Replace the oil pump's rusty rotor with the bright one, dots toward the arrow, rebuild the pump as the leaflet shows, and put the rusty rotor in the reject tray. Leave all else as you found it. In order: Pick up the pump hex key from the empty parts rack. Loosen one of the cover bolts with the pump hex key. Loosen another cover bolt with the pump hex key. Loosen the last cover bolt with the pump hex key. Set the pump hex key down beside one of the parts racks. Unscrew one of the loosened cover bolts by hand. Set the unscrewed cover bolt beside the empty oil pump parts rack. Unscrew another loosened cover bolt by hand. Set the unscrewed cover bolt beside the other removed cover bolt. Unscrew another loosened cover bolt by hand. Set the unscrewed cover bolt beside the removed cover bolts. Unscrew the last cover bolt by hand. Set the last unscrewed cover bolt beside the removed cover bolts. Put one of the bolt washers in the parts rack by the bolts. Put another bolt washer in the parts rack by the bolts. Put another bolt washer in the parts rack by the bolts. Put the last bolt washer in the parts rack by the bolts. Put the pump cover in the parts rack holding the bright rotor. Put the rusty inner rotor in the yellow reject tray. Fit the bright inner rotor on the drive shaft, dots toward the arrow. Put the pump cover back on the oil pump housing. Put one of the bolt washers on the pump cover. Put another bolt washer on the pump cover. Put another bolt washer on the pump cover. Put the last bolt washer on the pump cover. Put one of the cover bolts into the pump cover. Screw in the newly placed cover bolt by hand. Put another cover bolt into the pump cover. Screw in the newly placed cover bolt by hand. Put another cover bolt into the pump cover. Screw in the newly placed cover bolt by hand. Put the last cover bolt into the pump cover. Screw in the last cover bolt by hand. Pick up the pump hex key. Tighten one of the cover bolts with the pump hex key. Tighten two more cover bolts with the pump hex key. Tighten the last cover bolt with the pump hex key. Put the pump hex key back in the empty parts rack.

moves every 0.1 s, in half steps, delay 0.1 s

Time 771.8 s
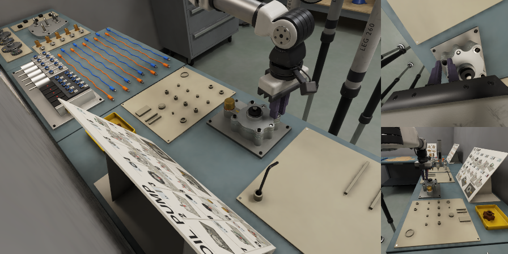C545 R544619373500600500420500440016e491549446

R500500500500394500500
R500500500502394500500
R500500500502392500500
R500500500500392498500
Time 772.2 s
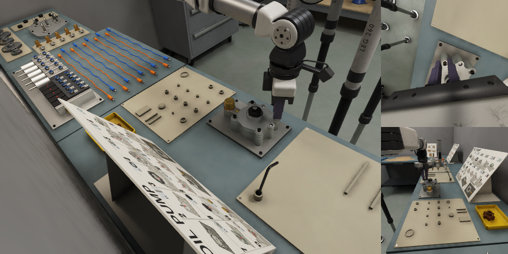C545 R544619373500600501487501401016e491551446

R500500500500394498500
R500500500500394500500
R500500500500392500500
R500500500500392500500
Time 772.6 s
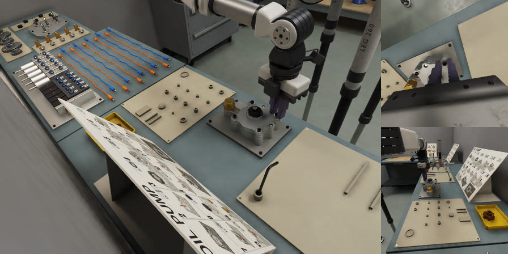C545 R544619374500600500563500422016e490554446

R500500500500394500500e498516500
R500500500500398500500
R500500500500414500500
R500500500500434500500
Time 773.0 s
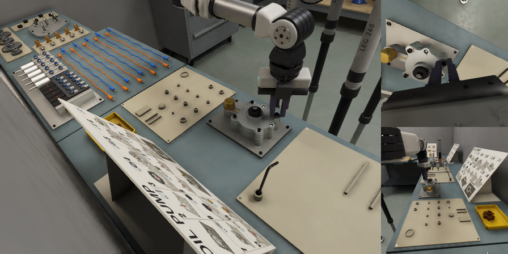C545 R544619374500600500600500491016e490556446

R500500500500464500500
hold
hold
R500500500500500500494
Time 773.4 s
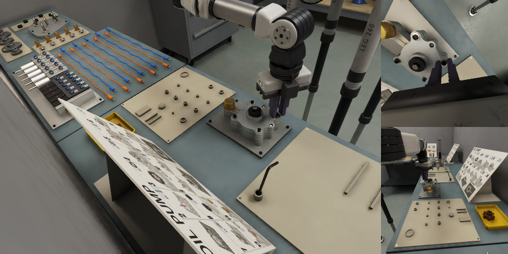C545 R544619374500600500598500521016e490557446

hold
hold
R500500500500500500496
hold
hold
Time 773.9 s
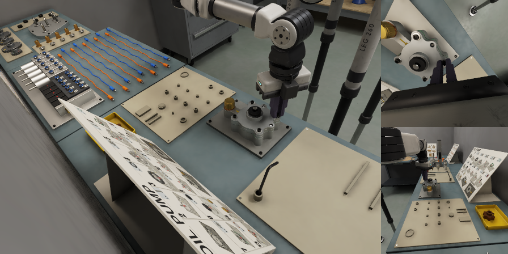C545 R544619374500600500598500522009e490557446

R502500500500504500497
R502500500500526500500
R502500502500550500500
R502500502500576500500
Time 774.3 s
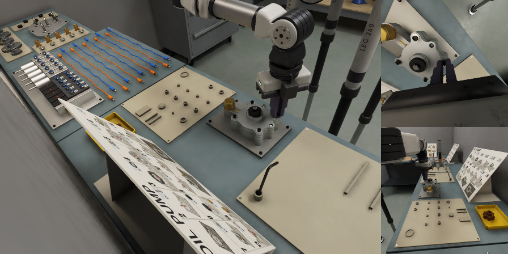C545 R544619374499600500599501514009e490556446

R502500502500598500500
R502500502500606500500
R502500502500608500500e500498500
R502500502500608498500
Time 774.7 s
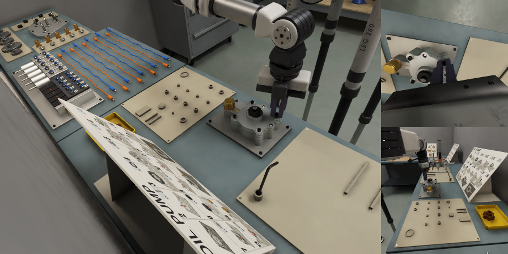C545 R544619374499600500586501450009e490554446

R500500502500608498500
R500500502500608500500
R500500502500608500500
R500500502500608500500
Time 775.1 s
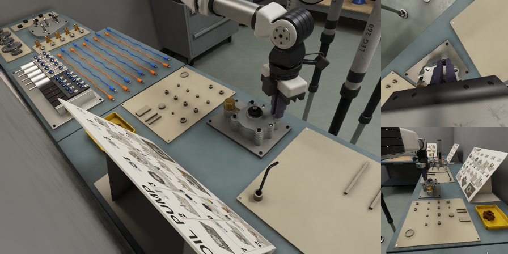C545 R544619373500600500524500403009e491553446

R500500502502610500500
R500500502502610500500
R500500502500608500500e500494500
R500500502500608500500
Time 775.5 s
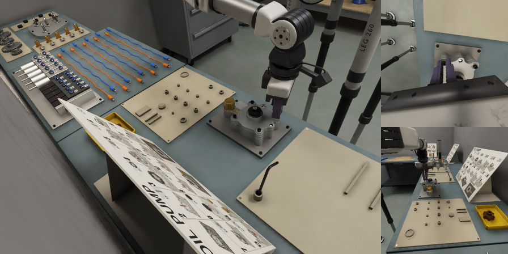C545 R544619373500600501446501416009e491550446

R500500502500604500500
R500500502500580500500
R500500502500552500500
R502500502502538500500
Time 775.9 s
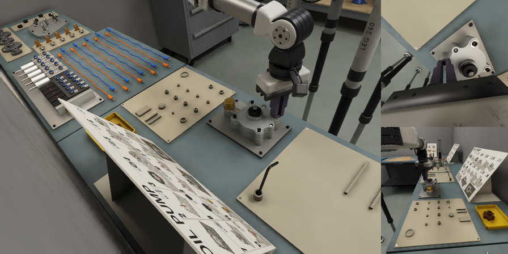C545 R544619373500600500404500472009e491549446

R502500502502536500500
R502500502500536500500
R502500502500536500500
R502500502500538500500
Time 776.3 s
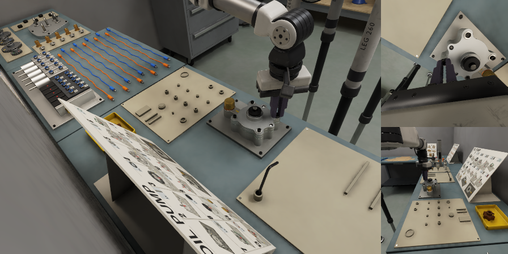C545 R544619373500600500400500499009e491547446

R502500502500538498500
R502500502500536498500
R502500502502536500500
R502500502502536500504
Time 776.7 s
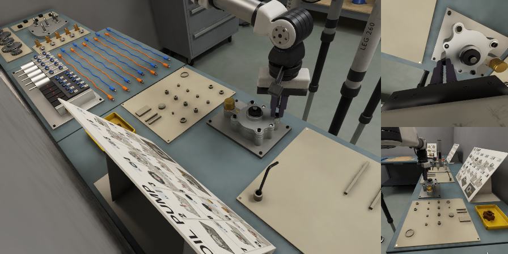C545 R544619373500600500403500526009e491546446

R500500500500488500500
hold
hold
hold
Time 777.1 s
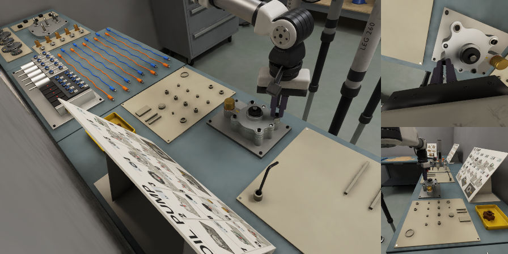C545 R544619374500600500404500527009e491546446

hold
R500500500500500500514
R500500500500500500509
hold
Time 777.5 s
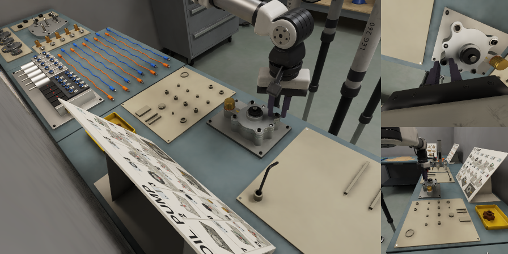C545 R544619374500600500404500527023e491546446

hold
hold
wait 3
R500482498500496500500
R500464498500488498500e504492508
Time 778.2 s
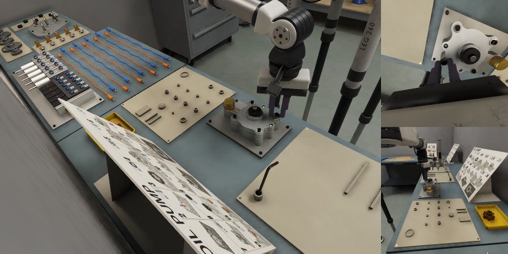C545 R544619374500600500404500527018e491546446

R500460494500480500500
R498466488502474500500
R497476482504470500500
R497486480504468500500
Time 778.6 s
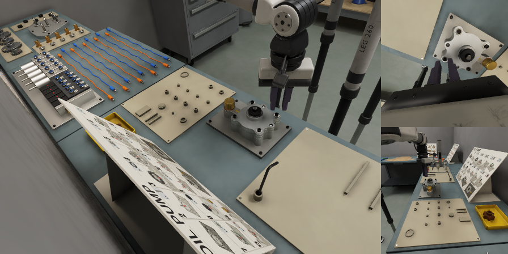C545 R543611372500600501401500514018e492544446

R495490480504466502500
R495490480502466502500
R497490482502464502500
R497490482504466502500
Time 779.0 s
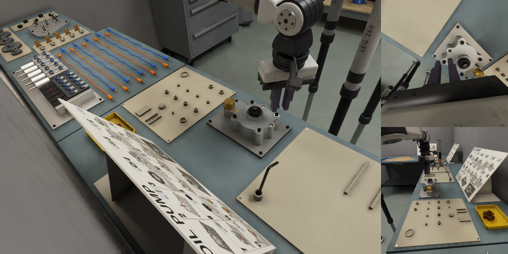C545 R543608368499600503401499488018e493543441

R497490480504466500500
R495490478504466500500
R495492480502466502500
R495490482502466502500
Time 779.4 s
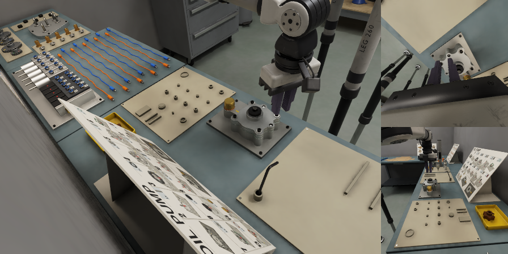C545 R542606363498600506407500463018e494544436

R495488480504466502500
R495490480504466502500
R493492480504466502500
R495492480502466502500
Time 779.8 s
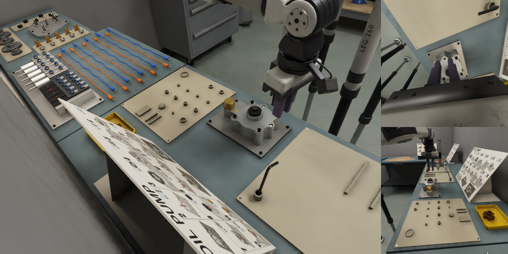C545 R541604359495600507420500440018e495543431

R493494478502466504500
R491496476500466506500
R489500476500466506500
R489502476498466506500
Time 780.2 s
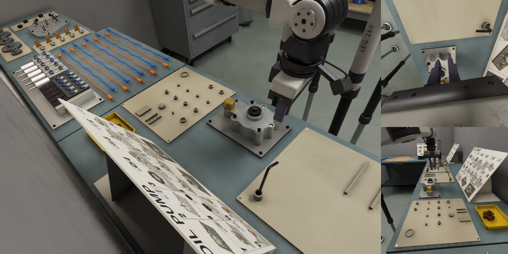C545 R539602354490599507438499421018e496543427

R491500476498466508500
R489500474498466508500
R489500474500466508500
R489502474500468508500
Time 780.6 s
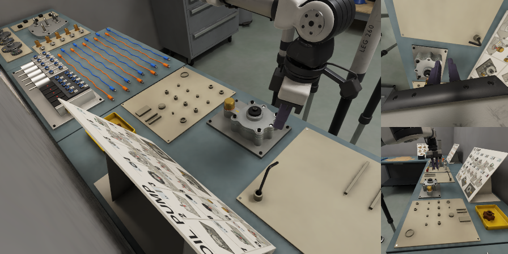C545 R537603349483599503461496408018e497543423

R489502474498468508500
R491500474498466506500e502508492
R491500474498466506500
R489502474498466508500
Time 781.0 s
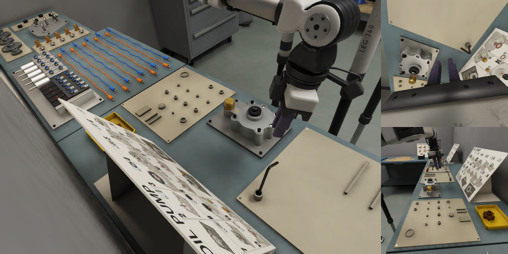C545 R535603344478598497486494401018e498543421

R489502476498466508500
R491500476500466508500
R491500474500466508500
R491502474498468508500
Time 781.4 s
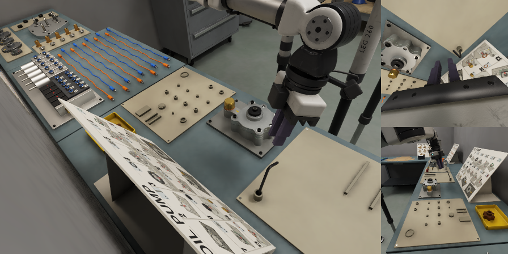C545 R533603338474596491512494401018e498544419

R489502476498468506500
R489500476498466506500
R489502474498466508500
R491504474500466508500
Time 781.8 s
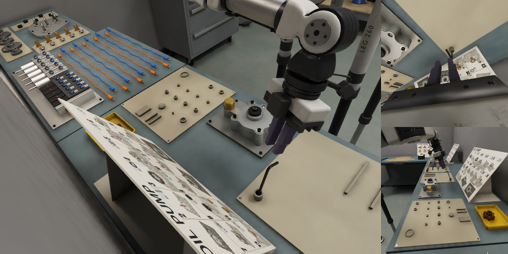C545 R531603333472595483537494407018e498544419

R493512480500470504500
R493520484498474502500
R494522488498478500500
R496518492500484500500
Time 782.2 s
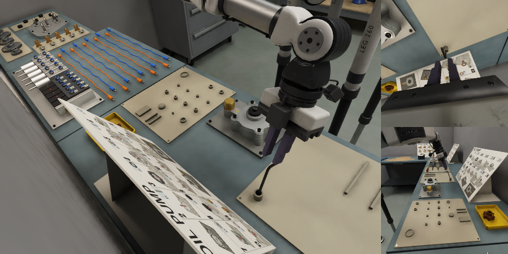C545 R529606328473593476557496418018e498545419

R498510496
hold
hold
R498506500
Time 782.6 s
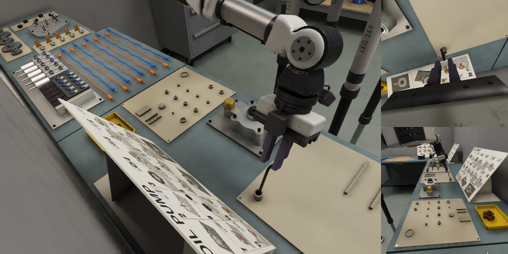C545 R528608327475593475563496422018e497547420

R496514498
R494524494
R492532492
R492532492
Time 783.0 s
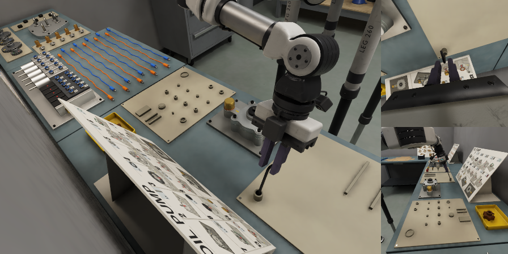C545 R527612326475593475563496422018e497549420

R492528492
R494522494
R496516496
hold
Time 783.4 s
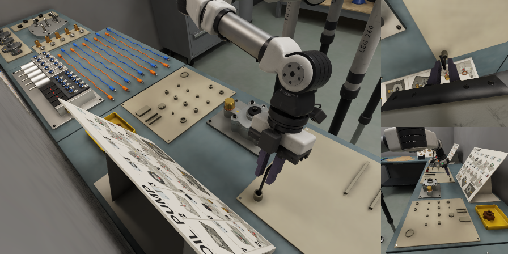C545 R526618325475593475563496422018e497552419

hold
R500500500
hold
R500500500500500500482
R500500498
hold
R500500498
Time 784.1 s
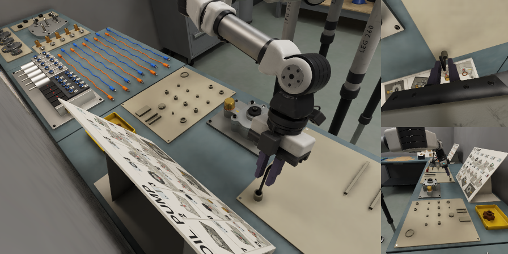C545 R525618324475593475563496422018e497552418

hold
hold
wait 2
R504484504
R508464510
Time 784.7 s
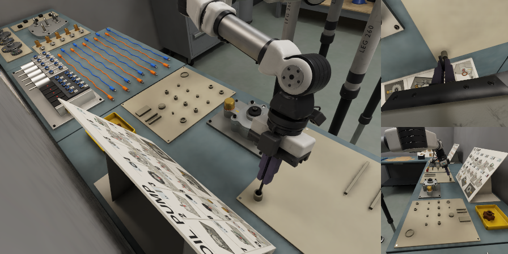C545 R525618324475594475563496422005e497552418

R513450518500504498500e498480512
R513446522502508496500
R509454528506518494500
R505466532508526490500
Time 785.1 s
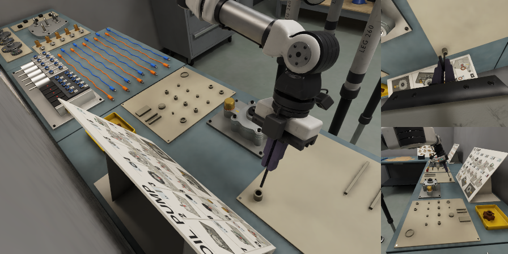C545 R528609328476594475561495421005e497548420

R501474532510530488500
R501476532510530488500
R501476534510530488500
R503474534510532490500
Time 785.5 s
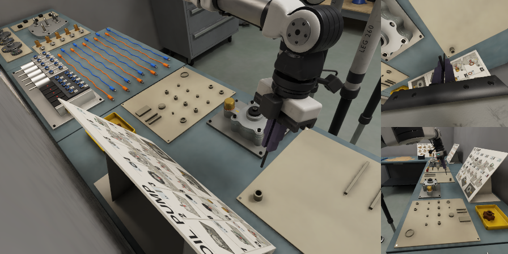C545 R529602335480597486542496409005e497545422

R503476534510532490500
R505480536508530488500
R503488540504530488500
R502496542502532490500
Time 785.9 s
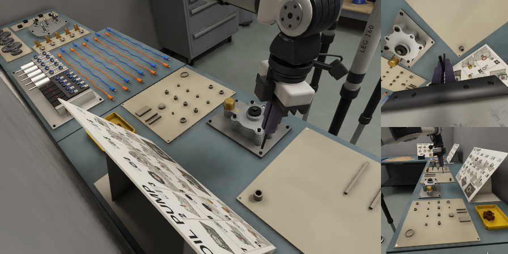C545 R529597342486599496519499402005e497542425

R502500544502532490500
R500500544500532490500
R500500544500534490500
R500500542500532490500
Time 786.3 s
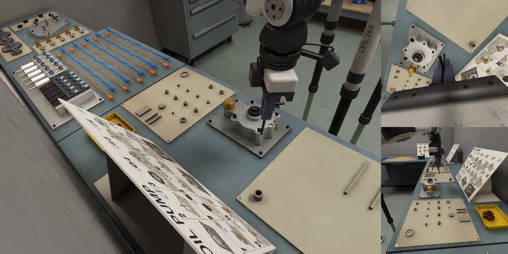C545 R530597352493600499495499400005e494542434

R501506536500528492500
R501514526500524494500e493516526
R501524514502518496500
R498530506502512498500
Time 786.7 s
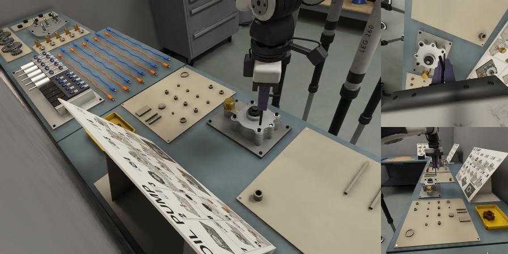C545 R530598359499600500473499404005e492544442

R500520502500506500500
hold
hold
hold
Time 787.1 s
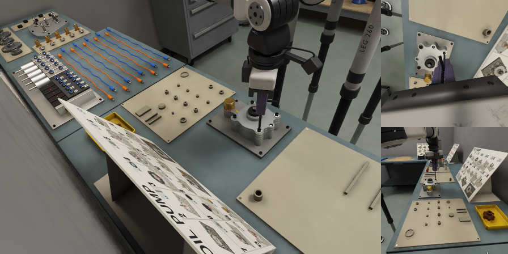C545 R530602360500600500468500405005e492546443

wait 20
R500502500
R500504500
R500504500
R500504500
